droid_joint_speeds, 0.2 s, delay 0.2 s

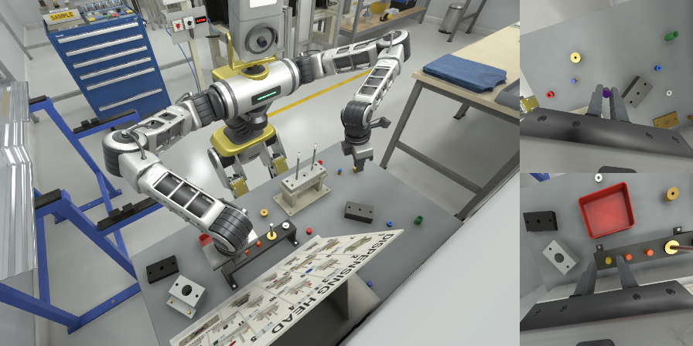R joints 117 53 -124 83 -67 94 -156, 441 -355 125, -26 0 -97, 1 100 0, 36. L joints 116 29 -113 108 -82 85 134, 426 135 130, 13 22 -97, 86 -50 0, 14. Torso joints 338. Base. Camera 722 -428 714, -58 36 -73, 57 82 -5

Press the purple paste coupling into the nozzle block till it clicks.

[0.00, 0.00, 0.00, 0.00, 0.00, 0.00, 0.00, 0.67, 0.05, -0.62, 0.27, -0.50, 0.28, 0.20, 0.13, 1.00, 0.000, 0.000, 0.000, 0.00]
